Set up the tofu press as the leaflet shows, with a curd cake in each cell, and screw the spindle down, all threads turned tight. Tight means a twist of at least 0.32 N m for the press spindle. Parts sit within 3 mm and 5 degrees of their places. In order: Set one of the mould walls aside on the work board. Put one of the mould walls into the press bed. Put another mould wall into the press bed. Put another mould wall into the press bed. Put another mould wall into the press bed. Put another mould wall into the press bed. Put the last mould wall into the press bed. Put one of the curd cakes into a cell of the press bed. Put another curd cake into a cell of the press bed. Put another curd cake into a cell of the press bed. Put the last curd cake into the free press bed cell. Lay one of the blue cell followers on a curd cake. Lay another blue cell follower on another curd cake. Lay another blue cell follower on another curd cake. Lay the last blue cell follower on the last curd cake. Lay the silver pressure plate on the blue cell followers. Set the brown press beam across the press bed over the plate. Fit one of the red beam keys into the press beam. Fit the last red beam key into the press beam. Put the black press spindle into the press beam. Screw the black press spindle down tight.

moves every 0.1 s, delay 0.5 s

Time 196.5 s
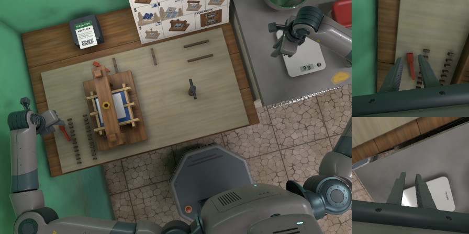C585 R598765341500600500526500597024e671714299 L370792266500600500585500552039e392715184

L501509499
L501518499
L501524499
L501521499500500501500
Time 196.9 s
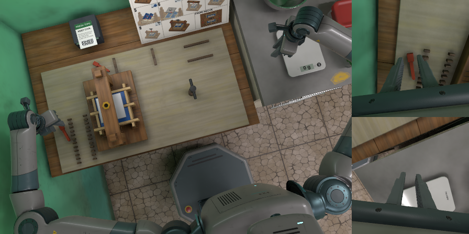C585 R598766341500600500526500597024e671714299 L370792266500600500585500552034e392715184

L501513499
hold
hold
L501499499500500500466
hold
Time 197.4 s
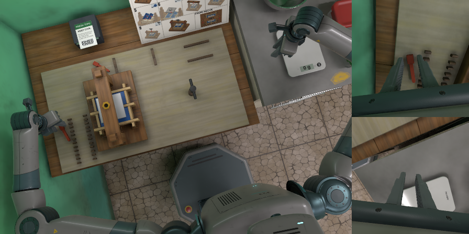C585 R598766341500600500526500597024e671714299 L371797266501600500585500552034e392716184

hold
hold
hold
hold
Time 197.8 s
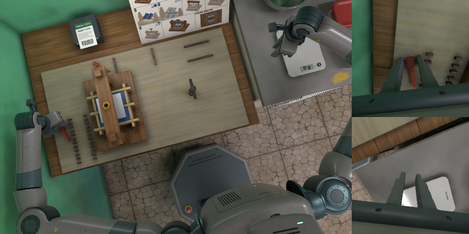C585 R598766341500600500526500597024e671714299 L371800266500600500585500552034e392717184

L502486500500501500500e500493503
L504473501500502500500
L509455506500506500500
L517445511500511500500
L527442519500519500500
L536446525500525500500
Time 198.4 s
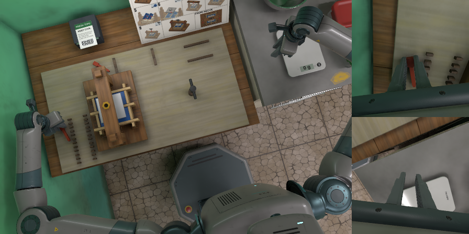C585 R598766341500600500526500597024e671714299 L371801266500600500585500552017e392718185

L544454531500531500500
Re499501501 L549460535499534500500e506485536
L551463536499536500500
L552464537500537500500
